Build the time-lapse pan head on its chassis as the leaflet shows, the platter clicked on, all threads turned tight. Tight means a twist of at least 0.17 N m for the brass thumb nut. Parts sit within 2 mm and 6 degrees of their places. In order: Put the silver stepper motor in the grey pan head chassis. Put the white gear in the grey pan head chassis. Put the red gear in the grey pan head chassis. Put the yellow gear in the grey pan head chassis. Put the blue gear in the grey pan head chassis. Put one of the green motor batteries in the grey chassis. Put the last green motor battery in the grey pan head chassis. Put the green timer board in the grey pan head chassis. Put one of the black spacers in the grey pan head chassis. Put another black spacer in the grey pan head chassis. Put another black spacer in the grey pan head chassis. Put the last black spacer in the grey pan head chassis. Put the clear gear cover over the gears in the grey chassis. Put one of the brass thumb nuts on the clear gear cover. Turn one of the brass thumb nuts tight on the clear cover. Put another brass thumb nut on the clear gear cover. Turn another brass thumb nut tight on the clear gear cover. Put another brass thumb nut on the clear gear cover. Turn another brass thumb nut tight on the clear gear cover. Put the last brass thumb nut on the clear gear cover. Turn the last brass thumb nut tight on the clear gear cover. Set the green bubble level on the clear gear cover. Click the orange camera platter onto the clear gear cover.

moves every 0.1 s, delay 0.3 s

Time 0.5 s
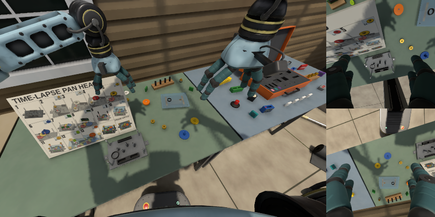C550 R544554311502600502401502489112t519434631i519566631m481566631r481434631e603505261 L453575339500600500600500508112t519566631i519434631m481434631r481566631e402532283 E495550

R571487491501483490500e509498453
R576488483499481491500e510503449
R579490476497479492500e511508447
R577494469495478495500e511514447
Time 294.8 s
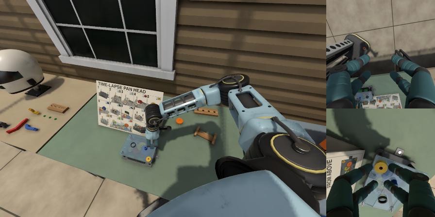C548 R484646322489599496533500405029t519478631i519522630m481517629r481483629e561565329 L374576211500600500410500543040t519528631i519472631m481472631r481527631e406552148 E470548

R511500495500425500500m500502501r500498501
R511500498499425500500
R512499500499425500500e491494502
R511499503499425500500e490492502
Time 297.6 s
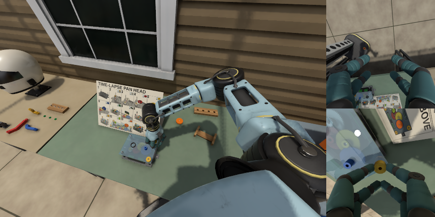C548 R490647319507599489586499551018t518483630i519517631m481506627r481494626e557562330 L374576211500600500410500543040t519528631i519472631m481472631r481527631e405553149 E470548

R490499503501574500500
R492499506501574501500
R493499508501575501500
R495500509501575501500
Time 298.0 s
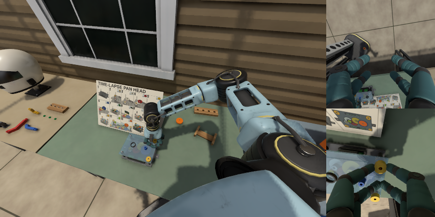C548 R487646319497599489594499467018t518483630i519517631m481506627r481494626e559563330 L374576211500600500410500543040t519528631i519472631m481472631r481527631e405553149 E470548

R497499510501575500500e504505498
R499499510501575500500e502503499
R501499511501575500500t500510496i500479491
R504499510501575501500
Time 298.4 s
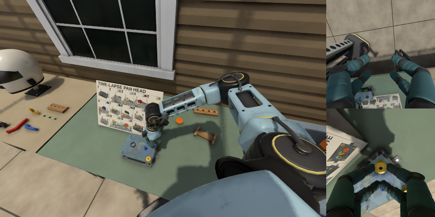C548 R484646322489599496536500407018t518483630i519517631m481506627r481494626e562565329 L374576211500600500410500543040t519528631i519472631m481472631r481527631e405552149 E470548

R506499509501574501500
R507499508501569500500
R507499506501558500500e497506499
R506499504501542500500e497502500
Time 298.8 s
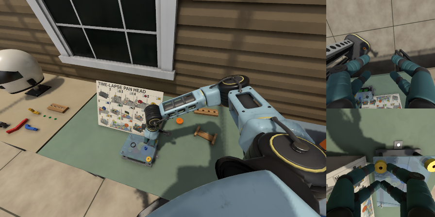C548 R484646325490599506452500412018t518483630i519517631m481506627r481494626e562568328 L374576211500600500410500543040t519528631i519472631m481472631r481527631e405553149 E470548

R504499502500524500500e498500500
hold
hold
hold
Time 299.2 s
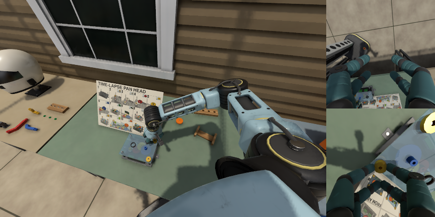C548 R486646327495599511409500458018t518483630i519517631m481506627r481494626e562569328 L374576211500600500410500543040t519528631i519472631m481472631r481527631e405553149 E470548

hold
R499499500500486500500t500506498i500490497m500497499r500503499
R497500499500471500500t500501500i500501500m500499500r500499500
R496500496500452500500t500498500i500502500m500502500r500498500
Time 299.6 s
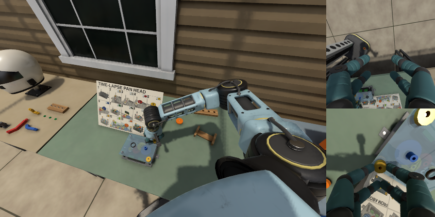C548 R486647327496599511407500463018t518483630i519517631m481506627r481494626e562570328 L374576211500600500410500543040t519528631i519472631m481472631r481527631e405553149 E470548

R495500494500438500500t500496500i500504500m500504500r500496500
R496500492500430500500m500504500e501491502
R497500490499427500500e499489503
R499499489499426500500t500501500i500501500m500503501r500497501e498489503
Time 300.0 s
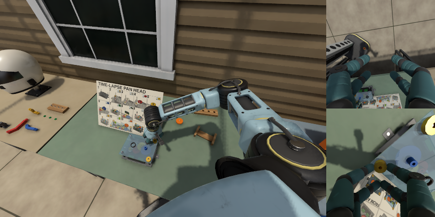C548 R485647327492599509426500433023t519481631i519519631m481507627r481492627e562569328 L374576211500600500410500543040t519528631i519472631m481472631r481527631e405553149 E470548

R501499488499425500500t500501500m500508502r500493502e498493502
R503499489499425501500t500500501i500501500m500510503r500491503e497493502
R505500490499425501500r500492503e495493502
R508500492499425501500t500499500m500506502r500494502
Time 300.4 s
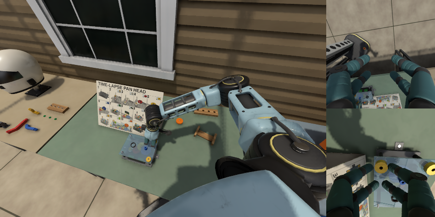C548 R484647323489599499512500401026t519479631i519522631m481512628r481487628e561565329 L374576211500600500410500543040t519528631i519472631m481472631r481527631e405553149 E470548

R509499493500425500500m500504501
R511499495500425500500m500503501r500497501
R511499496500425500500
R512500499499425500500
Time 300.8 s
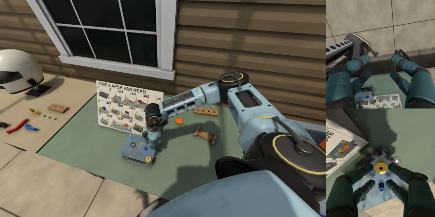C548 R485647320492599491577500436028t519478631i519522631m481520630r481480630e560563330 L374576211500600500410500543040t519528631i519472631m481472631r481527631e406553148 E470548

R511500501499425500500e491494502
R511500504499425500500e490493502
R510499506499425500500e491492502
R509499507499425500500e492492502
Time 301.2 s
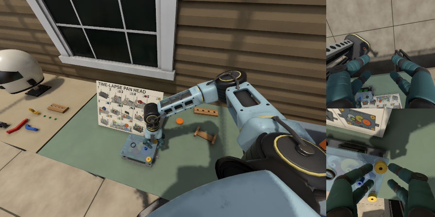C548 R489647319503599489598500518028t519478631i519522631m481522631r481478631e558562330 L374576211500600500410500543040t519528631i519472631m481472631r481527631e406553148 E470548

R506499508499425500500e492491502
R504500509500426500500e493493501
R502499511500426500500e494493501
R500500510500426500500e495492501
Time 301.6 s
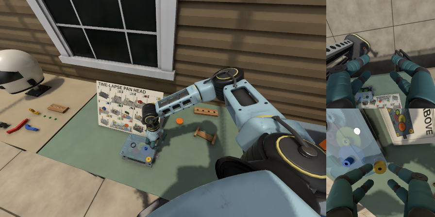C548 R492647321511599494550500587028t519478631i519522631m481522631r481478631e555559331 L374576211500600500410500543040t519528631i519472631m481472631r481527631e406553148 E470548

R498500510499427500500t500504500i500495500m500495500r500505500e496491501
R497499508499436500500
R497499506500451500500t500504500i500495500m500495500r500505500
R500499502500481500500t500501500i500498499m500498499r500502499
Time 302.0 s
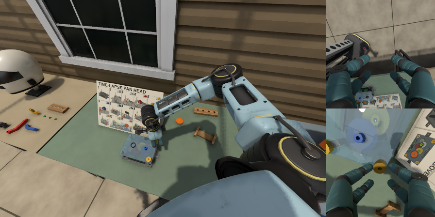C548 R492647325512599505467500594028t519478631i519522631m481522631r481478631e553557331 L374576211500600500410500543040t519528631i519472631m481472631r481527631e406553148 E470548

R502500499500511500500t500506498i500491497m500492497r500508497
R505500495500540500500t500511496i500484493m500486494r500515494
R505500492501559500500t500513495i500481492m500484493r500516493
R504499490501570500500t500511496i500485494m500491496r500509496
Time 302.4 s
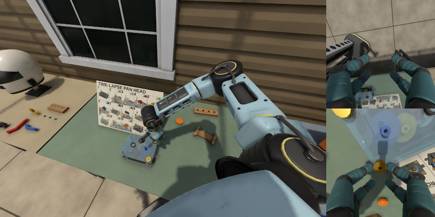C548 R491647326509599509427500568023t519480631i519519631m481517631r481483631e553556331 L374576211500600500410500543040t519528631i519472631m481472631r481527631e406553149 E470548

R503499489501574500500t500511496i500484494m500494498r500505498e503507499
R500499489501575500500i500484493m500495498e504507499
R498499489501575500500e505506499
R496499490500575500500e506506499
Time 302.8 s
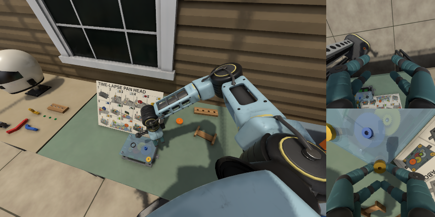C548 R493647323513599501495500600018t518482630i519516630m481506626r481494626e554559331 L374576211500600500410500543040t519528631i519472631m481472631r481527631e405553148 E470548

R494499492500575501500
R492499494501574500500
R491499495501574500500
R490499498501575500500
